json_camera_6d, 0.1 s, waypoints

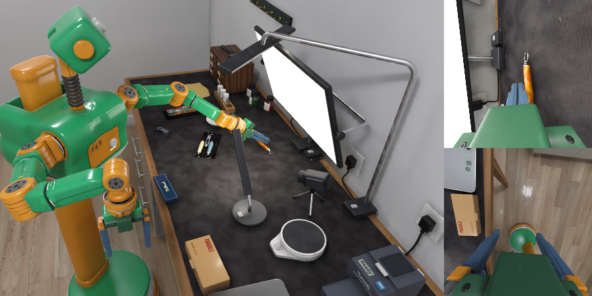R -227 239 879, -4 80 59, -95 16 -28, 80. L 185 -32 1528, 80 36 49, -52 81 25, 2. Camera 902, 4 -80 -60
{"right": {"position": [-0.227, 0.239, 0.879], "rotation": [0.323, 0.572, -0.754, -0.946, 0.160, -0.283], "gripper": 0.080}, "left": {"position": [0.185, -0.032, 1.528], "rotation": [0.309, 0.458, -0.834, -0.522, 0.814, 0.254], "gripper": 0.002}}

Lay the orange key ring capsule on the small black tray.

{"right": {"position": [-0.226, 0.239, 0.879], "rotation": [0.324, 0.572, -0.754, -0.945, 0.160, -0.284], "gripper": 0.080}, "left": {"position": [0.178, -0.032, 1.524], "rotation": [0.310, 0.459, -0.833, -0.530, 0.810, 0.249], "gripper": 0.006}}
